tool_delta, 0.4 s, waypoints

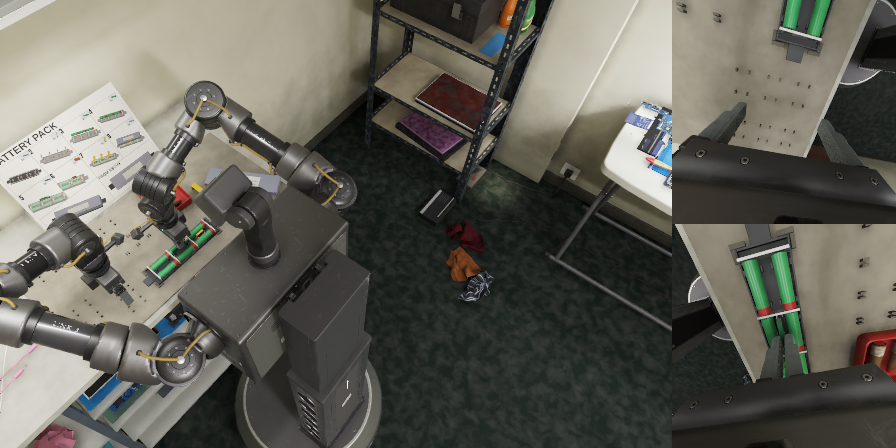R -461 1253 749, 0 100 0, -78 -1 63, 5. L -593 1217 587, 0 100 0, 77 0 -63, 100. Base. Camera 2172, 0 84 54, 100 0 0

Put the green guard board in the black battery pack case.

R499498513495501501495 L500500500500500500500 B500500500
